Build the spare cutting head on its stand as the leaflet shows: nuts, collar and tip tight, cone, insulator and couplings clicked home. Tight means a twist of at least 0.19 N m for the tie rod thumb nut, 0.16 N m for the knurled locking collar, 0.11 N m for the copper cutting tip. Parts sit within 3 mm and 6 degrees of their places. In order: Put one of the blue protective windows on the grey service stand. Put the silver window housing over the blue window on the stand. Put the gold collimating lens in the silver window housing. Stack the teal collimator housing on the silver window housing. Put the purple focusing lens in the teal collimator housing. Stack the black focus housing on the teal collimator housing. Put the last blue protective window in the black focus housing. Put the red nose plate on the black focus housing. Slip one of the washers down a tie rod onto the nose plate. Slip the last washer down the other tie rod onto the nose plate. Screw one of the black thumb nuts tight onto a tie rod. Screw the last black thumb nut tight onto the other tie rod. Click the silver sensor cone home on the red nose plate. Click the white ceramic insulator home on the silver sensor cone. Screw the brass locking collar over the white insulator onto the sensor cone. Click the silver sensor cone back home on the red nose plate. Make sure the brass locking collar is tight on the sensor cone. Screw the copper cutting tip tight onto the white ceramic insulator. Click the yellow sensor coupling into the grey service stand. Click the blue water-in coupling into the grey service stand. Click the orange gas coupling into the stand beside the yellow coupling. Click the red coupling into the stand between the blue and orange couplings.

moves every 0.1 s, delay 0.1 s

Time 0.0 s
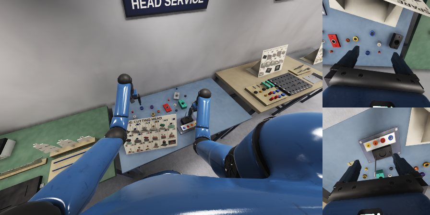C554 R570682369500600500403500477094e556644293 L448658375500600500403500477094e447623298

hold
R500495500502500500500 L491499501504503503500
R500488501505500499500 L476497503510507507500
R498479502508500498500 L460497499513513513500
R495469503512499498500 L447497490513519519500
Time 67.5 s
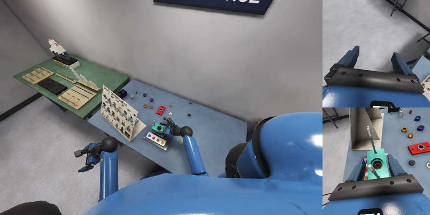C554 R495680340426555540547499588064e553650238 L392660281420557481477500597094e446651216

R500467502
R498457507
R496451514
R495451524
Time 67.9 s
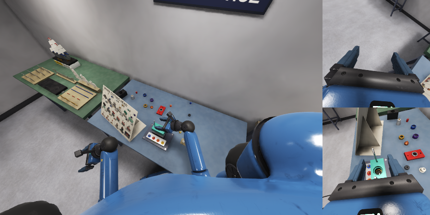C553 R494662343426555540548499588064e552651244 L392660281420557481477499597094e446651216

R493453533
R491459541
R489465547500500500497
R488472551
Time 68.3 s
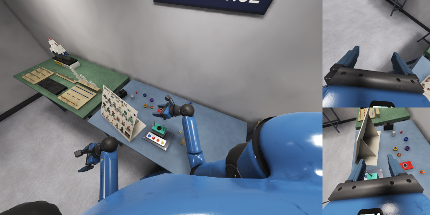C554 R491643361426555540548500588064e547651269 L392660281420557481477500597094e446651216

R488477553
R488481554
R488485556
R488488557
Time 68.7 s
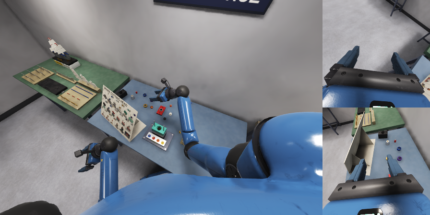C554 R485634388426555540547500588061e542643295 L392660281420557481477500597094e446651216

R488491557
R487494557
R488496555500501500500
R489499552
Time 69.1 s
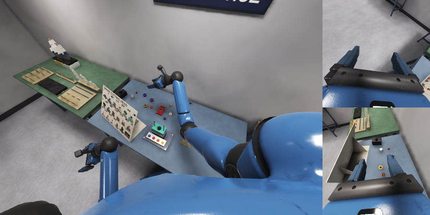C554 R480632410426555539547500588061e538630315 L392660281420557481477500597094e446651215

R490501547
R491503540
R493506533
R495507524
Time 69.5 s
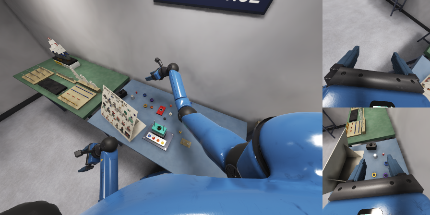C554 R476633429426555539547500588061e535614329 L392660281420557481477500597094e446651215

R497508517
R498509510
R499507505
R500505502
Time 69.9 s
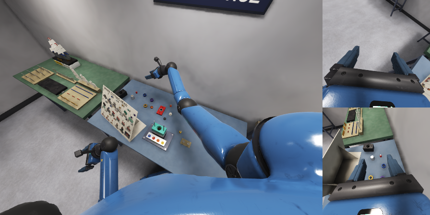C554 R475636434426555540548500588061e534608333 L392660281420557481477500597094e446651216

R500503501
hold
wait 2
R500502500 L500502500
R500506500e500506500 L500506500e500507500
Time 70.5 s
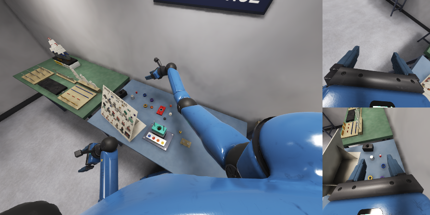C554 R475637435427555540548500588061e534608333 L392661281420557481477499597094e446651216

R500511500e500512500 L500511499e500513500
R500516500e500517500 L500515500e500517500
R500519500e500518500 L500519500e500519500
R500523500e500520500 L500523500e500520499
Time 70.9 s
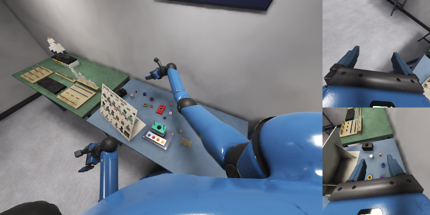C554 R475637435427555540548500588061e534609333 L392661281420557481477499597094e446652215

R500524500e500520500 L500525500e500520498
R500521500e500520500 L500523500e500520499
R500519499e500520500 L500520499e500520500
R500519499e500520500 L500519499e500520500
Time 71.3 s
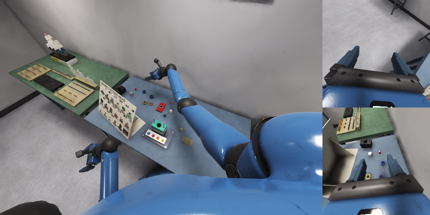C554 R475638435427555540548500588061e534609333 L392662281420557481477500597094e446652215

R500520500e500519500 L500519500e500520500
R500519500e500519501 L500519500e500520501
R500519500e501520500 L500519500e500520500
R500519500e501520500 L500519500e500520500
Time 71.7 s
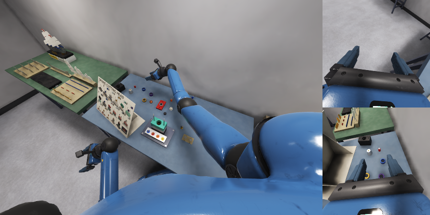C554 R475638435427555540548500588061e534609333 L392662281420557481477500597094e446652215

R500520500e501520500 L500520500e500520500
R500519500e501520500 L501519500e500520500
R500519500e501520500 L501520500e500520500
R500519500e501520500 L500519500e500520500
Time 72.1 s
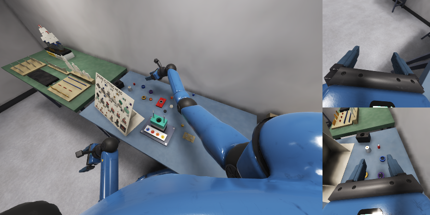C554 R475638435427555540548500588061e534609333 L392662281420557481477499597094e446652215

R500520499e501520500 L500519500e500520500
R500518499e501520500 L500519500e500520500
R500518500e501519500 L500519499e500520500
R500519500e500519501 L500519499e500520500
